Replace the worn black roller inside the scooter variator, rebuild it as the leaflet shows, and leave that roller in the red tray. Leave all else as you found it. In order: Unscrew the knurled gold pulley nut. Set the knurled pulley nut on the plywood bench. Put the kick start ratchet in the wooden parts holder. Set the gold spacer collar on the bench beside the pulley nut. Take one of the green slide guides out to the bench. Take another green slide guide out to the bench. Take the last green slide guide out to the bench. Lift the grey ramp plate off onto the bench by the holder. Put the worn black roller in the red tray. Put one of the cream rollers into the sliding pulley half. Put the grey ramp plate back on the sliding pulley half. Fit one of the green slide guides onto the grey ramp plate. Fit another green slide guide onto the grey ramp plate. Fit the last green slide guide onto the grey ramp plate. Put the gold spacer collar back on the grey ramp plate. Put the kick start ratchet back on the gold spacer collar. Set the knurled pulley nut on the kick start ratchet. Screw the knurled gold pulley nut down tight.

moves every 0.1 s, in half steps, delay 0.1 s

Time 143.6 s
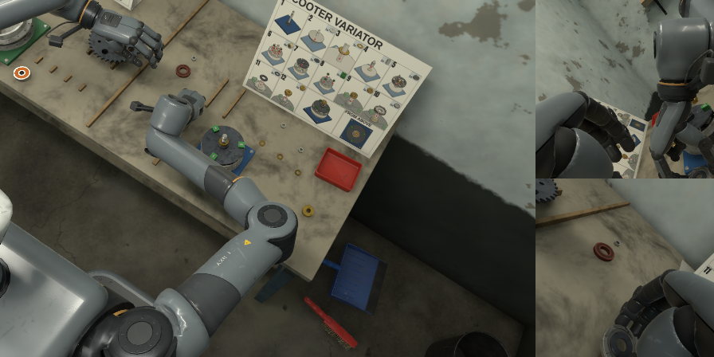C565 R494763402499600500536500593035t517520623i526573624m506571624r486543556e539693308 L470728419552584487418554521031t517477623i526430624m506429625r485429621e361693374

R500522500
R500516500
hold
hold
hold
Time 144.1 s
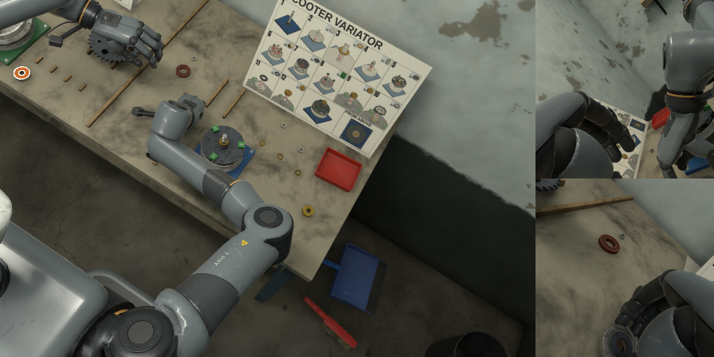C565 R494768402499600500536500593035t517520623i526573624m506571624r486543556e538696307 L470728419552584487418554521031t517477623i526430624m506429625r485429621e361693374

hold
R500502498
hold
R500504496t500510499
R500504498
hold
R500500500
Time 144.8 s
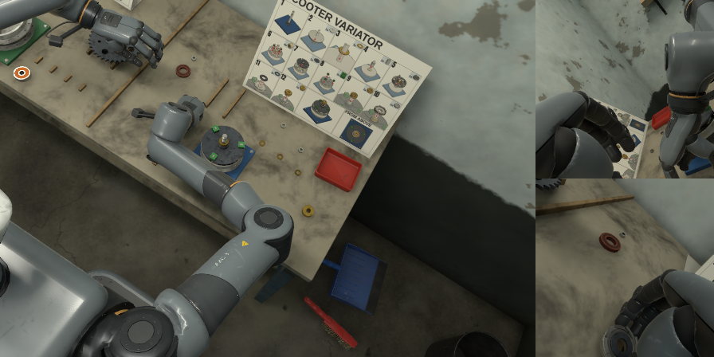C565 R494769402499600500536500593035t516520623i526572624m506571624r486543556e538696307 L470728419552584487418554521031t517477623i526430624m506429625r485429621e361693374

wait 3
R500500498
hold
R500502500
R500502500
hold
R500502500
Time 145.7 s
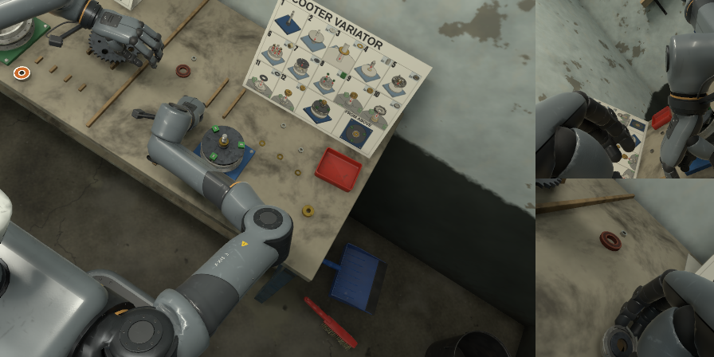C565 R494769401499600500536500593035t516520624i526572624m506571624r486543556e538697307 L470728419552584487418554521031t517477623i526430624m506429625r485429621e361693374

hold
hold
R500502500
hold
R500500500t502510498m500497499
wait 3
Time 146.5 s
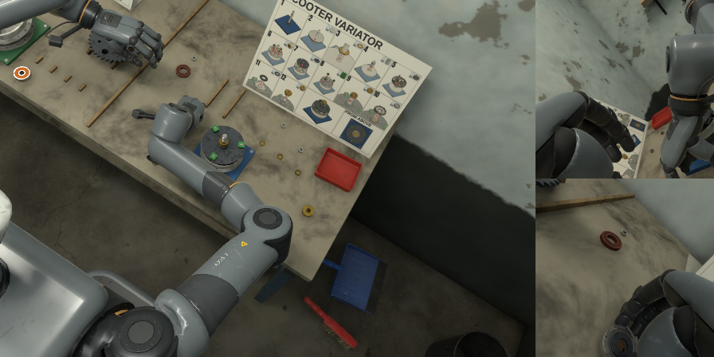C565 R494770402499600500536500593035t516520623i526572624m506572624r486543556e537697307 L470728419552584487418554521031t517477623i526430624m506429625r485429621e361693374

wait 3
R500500498t501505500i500497500m500498500
Rt500499500i500501500m500501500
hold
Rt500498500i500502500m500502500
R500500500t500498500i500502500m500502500
Rt500497500i500503500m500504500
Rt500493500i501507500m500508500r500498504
Rt501494500r500499505
Rr500499505
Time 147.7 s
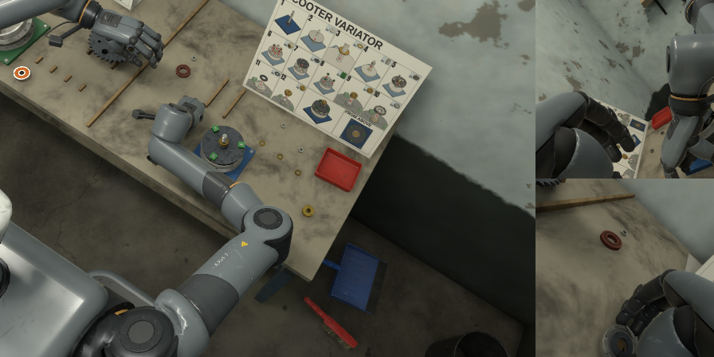C565 R494770401499600500536500593045t516515623i526578625m506577624r486543557e538697307 L470728419552584487418554521031t517477623i526430624m506429625r485429621e361693374

Rm500502500r500499506
hold
Rr500499504
hold
hold
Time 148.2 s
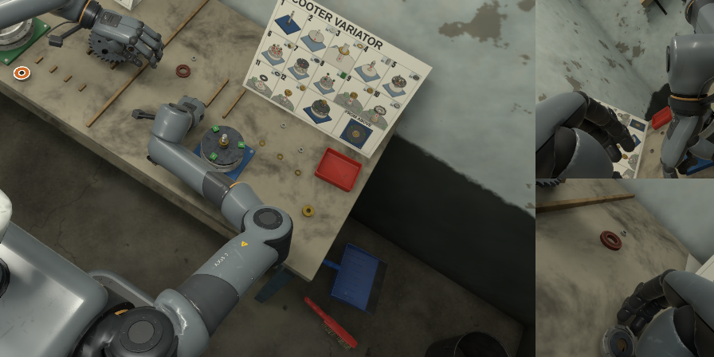C565 R494770402499600500536500593054t517511623i527582625m506582624r487541566e538697307 L470728419552584487418554521031t517477623i526430624m506429625r485429621e361693374

R500490500r500500501
R500478500
R500462500
R500450498
R502440496
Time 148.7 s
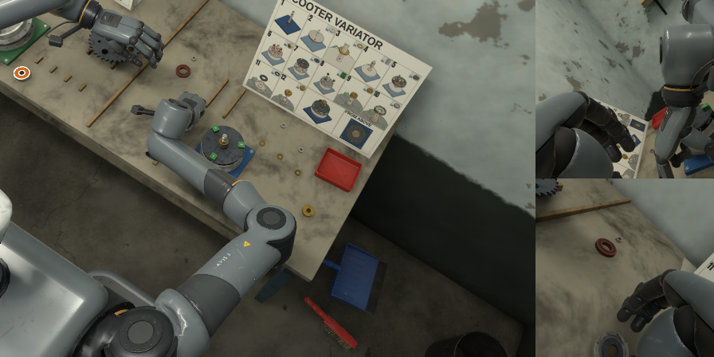C565 R494764402499600501536500593054t517511623i527582625m506582624r487540567e539695307 L470728419552584487418554521031t517477623i526430624m506429625r485429621e361693374

R508434495e516462497
R515434489
R523436484
R528440478
R532442474
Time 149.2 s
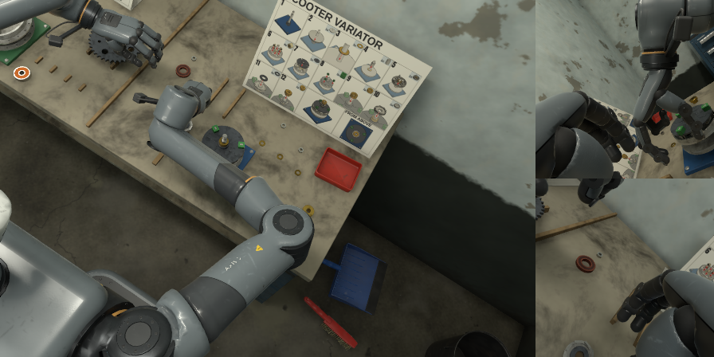C565 R498747399499600501536500593054t517511623i527582625m506582624r487540567e544686304 L470728419552584487418554521031t517477623i526430624m506429625r485429621e361693374

R537452469
R543464463e533470459
R549474460
R552478458
R552484456
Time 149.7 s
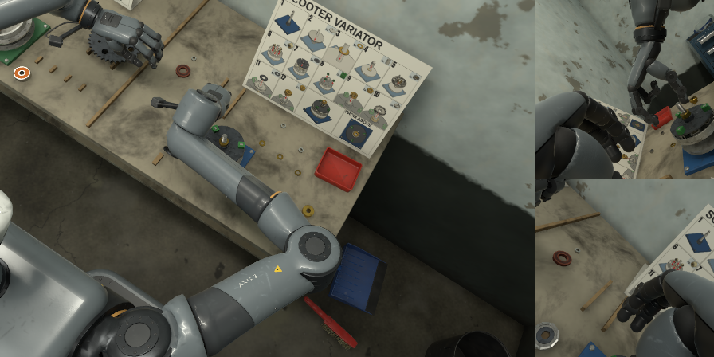C565 R510736389499600501536499593054t517511623i527582625m506582624r487540567e553679293 L470728419552584487418554521031t517477623i526430624m506429625r485429621e361693374

R550490458
R537502469
R524514480
R511520489
R504518496e500500500
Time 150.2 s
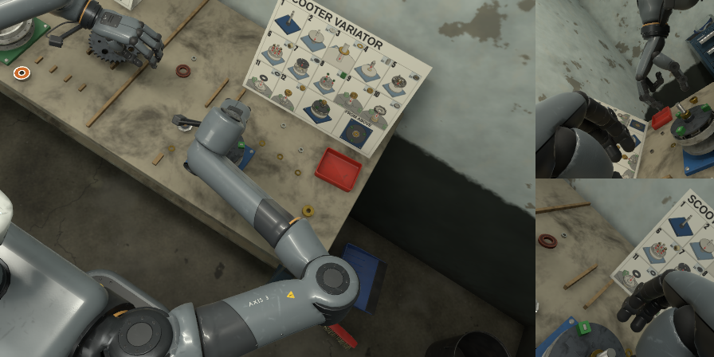C565 R520736381499600501536500593054t517511623i527582625m506582624r487540567e559677280 L470728419552584487418554521031t517477623i526430624m506429625r485429621e361693375

R502512498
R500504500
hold
hold
R500504500t500503500i500497500m500497500
R500508500t500505500i500495500m500495500
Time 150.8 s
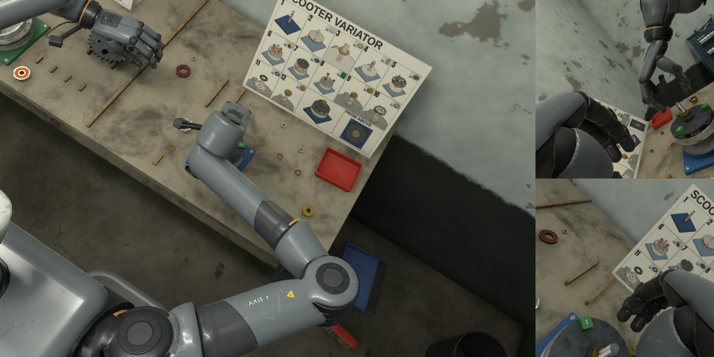C565 R520738380499600500536500593054t517511623i527582625m506582624r487540567e559677280 L470728419552584487418554521031t517477623i526430624m506429625r485429621e361693374

R500516500t500505500
R500520500t500505500i500495500m500495500
R500524502500498498500t500501500i500499500m500499500
R500526502t500504500i500498500m500498500r500500499
R500526500t500501500r500499500
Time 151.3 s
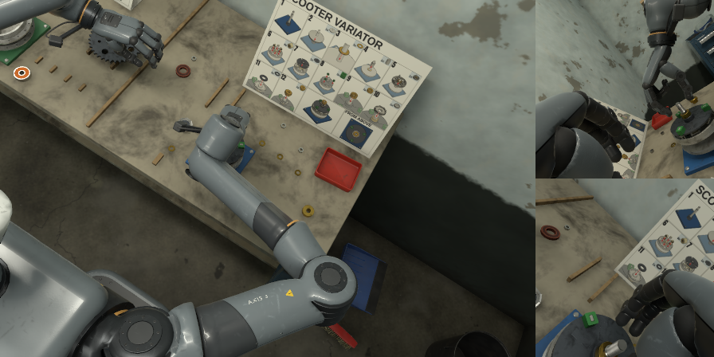C565 R520742381500600500535500594042t517517623i526576625m506576624r487540567e559680281 L470728419552584487418554521031t517477623i526430624m506429625r485429621e361693374

R500522500t500502500r500499500
R500516500t500506499i500496499m500496499r500500499
R500510500t500501500i500499500m500499500r500501500
R500506500t500499500i500501500m500501500
Rm500502501r500500501
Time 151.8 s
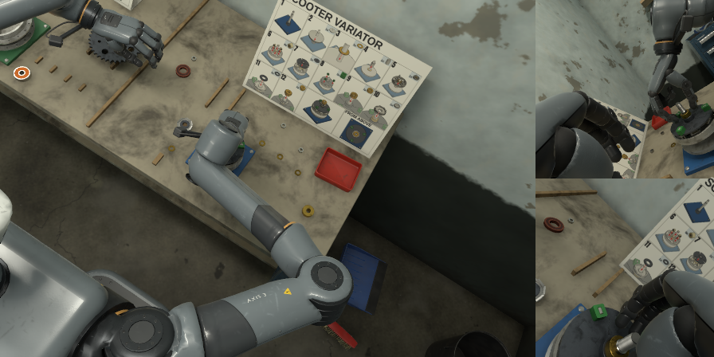C565 R520748381500600500535500594035t517521623i526573624m506573624r487540566e558683281 L470728419552584487418554521031t517477623i526430624m506429625r485429621e361693374

hold
hold
Rt500505500i500496500m500495500
hold
Ri500496500m500494500
Rt500504500i500496500m500495500
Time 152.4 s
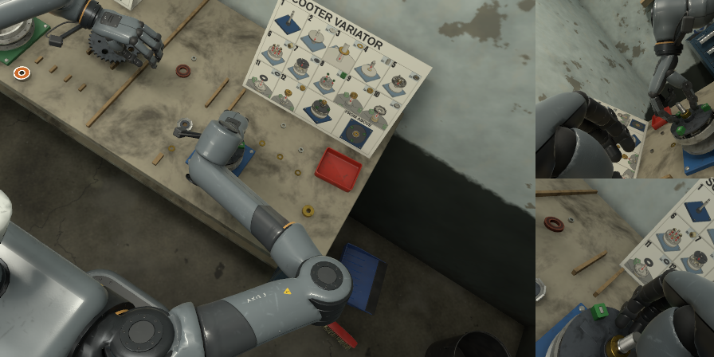C565 R520748381500600500535500594033t517522623i526572624m506571625r487540567e558683281 L470728419552584487418554521031t517477623i526430624m506429625r485429621e361693374

Rt500503500i500496500m500495500
Rt500503500i500496500m500494500
Rt500504500i500496500m500494500
Rt500504500i500496500m500494500
Rt500504500i500496500m500494500
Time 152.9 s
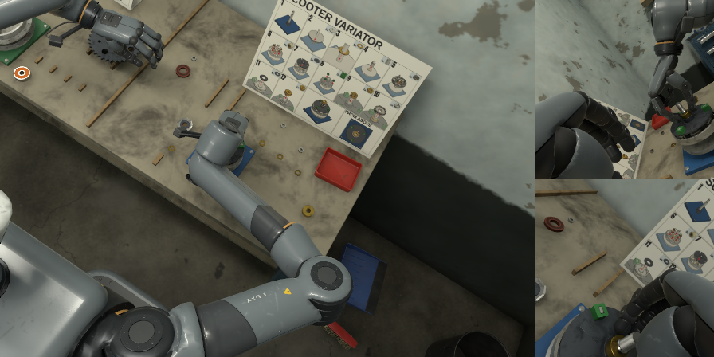C565 R520748381500600500535500594022t517527623i525567624m506563625r487540567e558683281 L470728419552584487418554521031t517477623i526430624m506429625r485429621e361693374

Rt500499500i500496500m500499499
Ri500496500m500500499
Rt500504499i500500499m500497499
Rt501510498i500499499m500495499r500500498
Rr500500497
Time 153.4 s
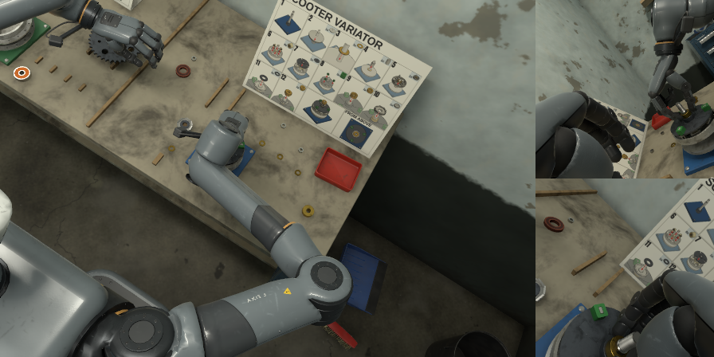C565 R520748381500600500535500594019t517526624i525562625m506561625r487540567e558683281 L470728419552584487418554521031t517477623i526430624m506429625r485429621e361693374

Rm500495498
Ri500497500r500500497
Rr500500497
Rr500500497
R500498498
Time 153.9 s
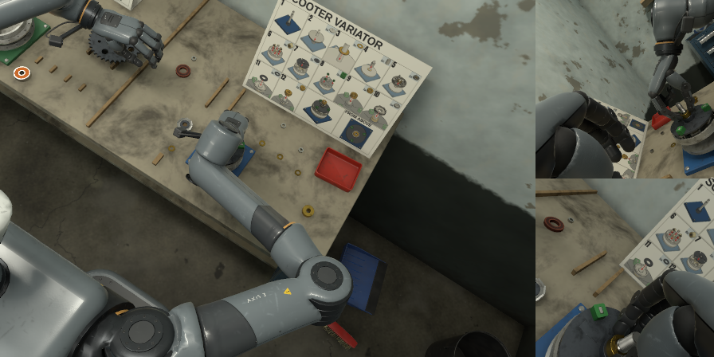C565 R520748381500600500535500594017t517528624i525563625m506560625r487540563e558683281 L470728419552584487418554521031t517477623i526430624m506429625r485429621e361693374

R500496498r500500497
R500494500
R498490500
R500488500i500497499r500501498
R500486500
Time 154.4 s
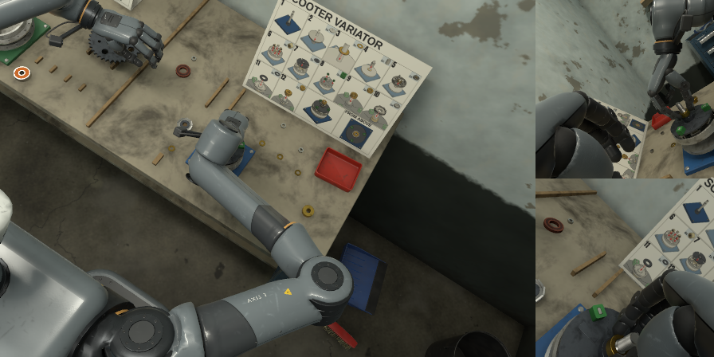C565 R520747381500600500535500594016t517529623i525563625m506560625r487540559e558682281 L470728419552584487418554521031t517477623i526430624m506429625r485429621e361693374

R500486500
R498488500r500502499
R498488500
R500488500498502500500
R500488500
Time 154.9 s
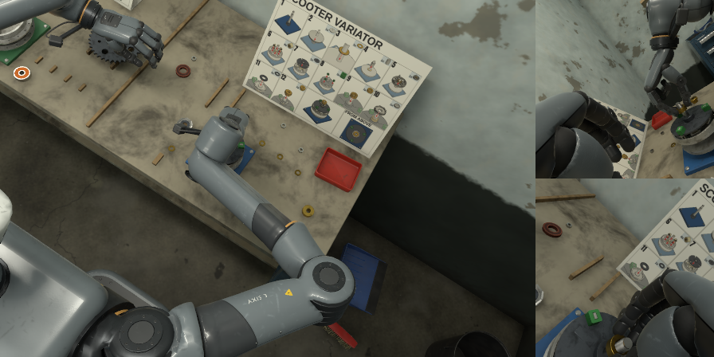C565 R520743381500600500535500594016t517529623i525563625m506560625r486543557e559681281 L470728419552584487418554521031t517477623i526430624m506429625r485429621e361693374

R500488500500500500500
R500488498
R500488498
R502488500
R502488500e500486502
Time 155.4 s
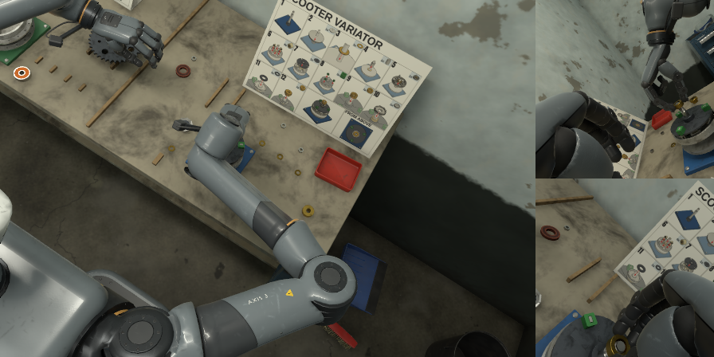C565 R520740381500600500536500593016t517529623i525563625m506560625r486543557e559679281 L470728419552584487418554521031t517477623i526430624m506429625r485429621e361693374

R500488500
R500488500
R500492500
R500492500
R498494498
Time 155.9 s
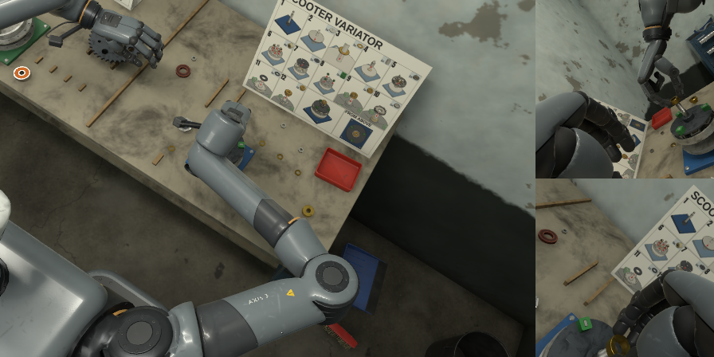C565 R520737381500600500536500593016t517529623i525563625m506560625r486543557e559677281 L470728419552584487418554521031t517477623i526430624m506429625r485429621e361692374

hold
hold
hold
R510498495
R523498488
R536498477
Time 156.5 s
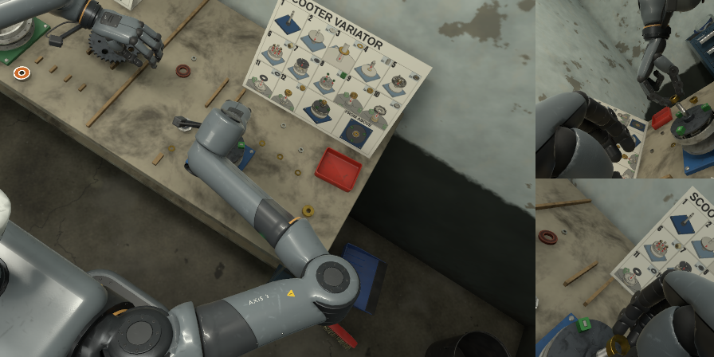C565 R521737380500600500536500593016t517529623i525563625m506560625r486543557e559676280 L470728419552584487418554521031t517477623i526430624m506429625r485429621e361692374

R547498470
R557502464
R563510461
R567514461
R567514459
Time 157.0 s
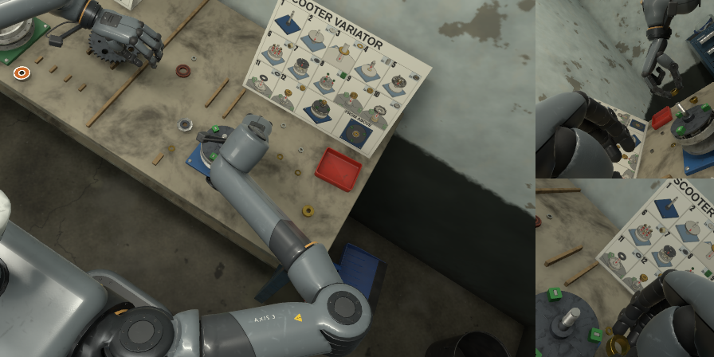C565 R534737372500600500536500593016t517529623i525563625m506560625r486543557e562674267 L470728419552584487418554521031t517477623i526430624m506429625r485429621e361692374

R567518461e504482446
R565522461t500507499m500496499
R563524461
R561528461t500508498
R563530461
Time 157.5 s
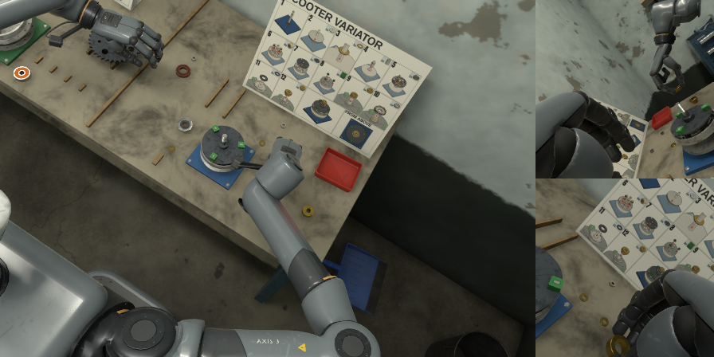C565 R552743362500600500536500593016t517529624i525563625m506560625r486543557e563671253 L470728419552584487418554521031t517477623i526430624m506429625r485429621e361692374

R565534461
R563534461
R563532461t500508498i500496499m500494498
R559534463t501509497i500495498m500494497
R551538468t501510497
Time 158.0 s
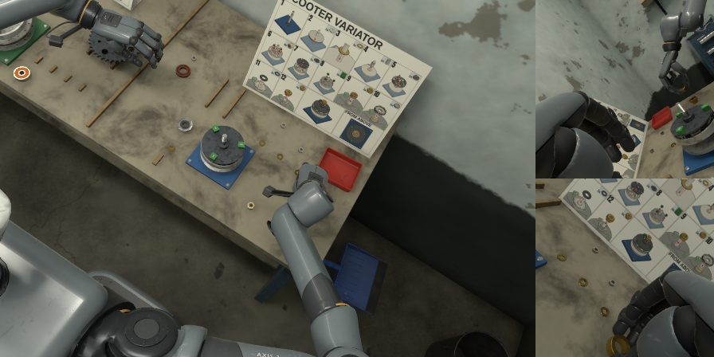C565 R569751351500600500536500593016t517529623i525563625m506560626r486543557e562670244 L470728419552584487418554521031t517477623i526430624m506429625r485429621e361692374

R536544477
R521546488m500495498
R510538495t501509498i500496499
R502528498t500507499i500497500m500496499
R500514500
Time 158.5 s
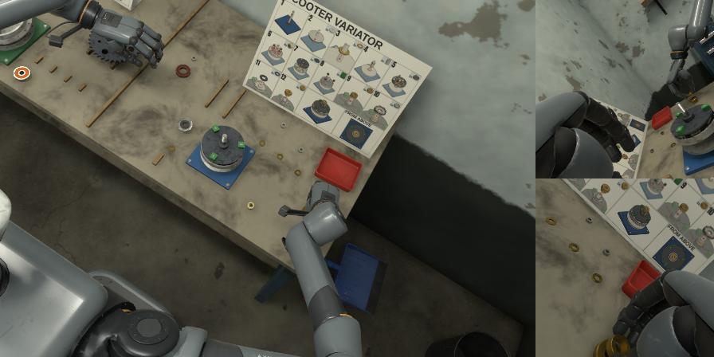C565 R578763346500600500536500593016t517529623i525563624m506560625r486543557e562674243 L470728419552584487418554521031t517477623i526430624m506429625r485429621e361692374

R500504500i500497499
Rt501507498
hold
hold
hold
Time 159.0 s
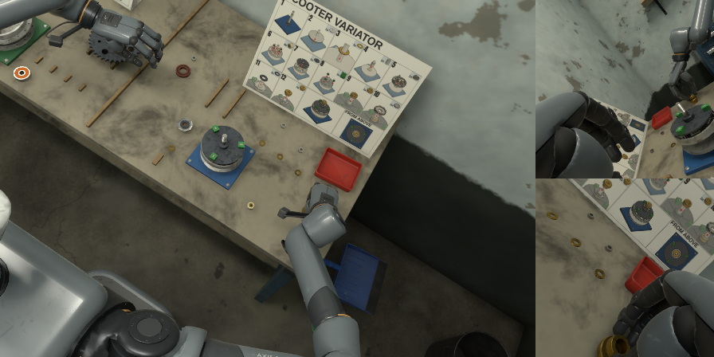C565 R578765346500600500536500593016t517529623i525563624m506560626r486543557e562675243 L470728419552584487418554521031t517477623i526430624m506429625r485429621e361692374

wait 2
R500500500
hold
R500502500
hold
R500502500
hold
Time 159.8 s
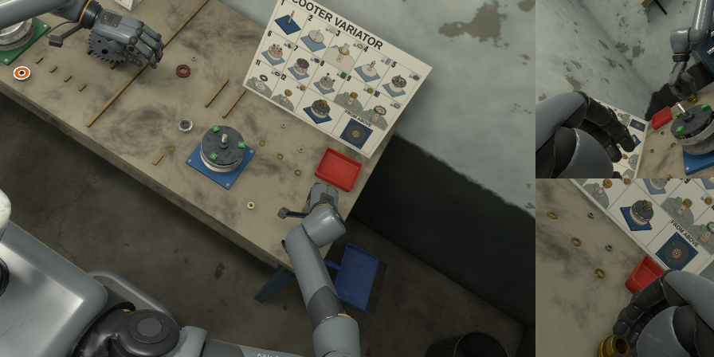C565 R578765346500600500536500593016t517529623i525563624m506560626r486543557e562676243 L470728419552584487418554521031t517477623i526430624m506429625r485429621e361692374

hold
R498502500
hold
R500504500500500502500
R500500500500500500500
R500500498500500500500
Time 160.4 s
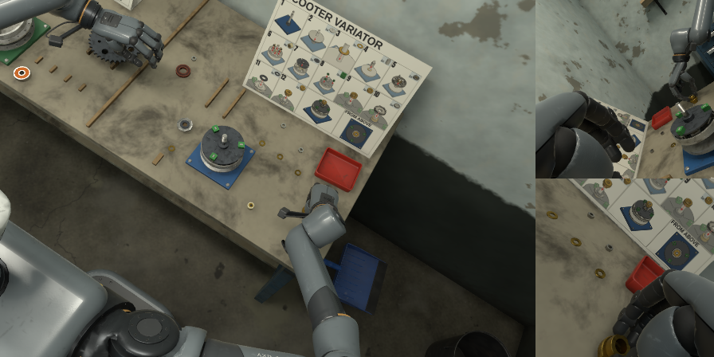C565 R578765346500600500536500593016t517528623i525563624m506560625r486543557e562676244 L470728419552584487418554521031t517477623i526430624m506429625r485429621e361692374

R500500500
hold
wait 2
Rt500504499i500498500m500498499
R500500498t500501500i500499500m500499500
Rt500499500i500501500m500501500
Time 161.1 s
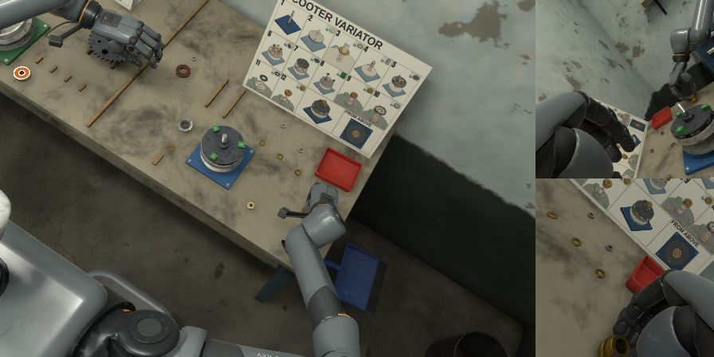C565 R578765346500600500536500593016t517528623i525563624m506560625r486543557e562676243 L470728419552584487418554521031t517477623i526430624m506429625r485429621e361692374

Rt500498500i500502500m500502500
R500500500t500498500i500503500m500503500
Rt500498500i500503500m500503500
Rt500493500i501508500m500513500r500499503
Rt500492500i501509500m500514499r500498506
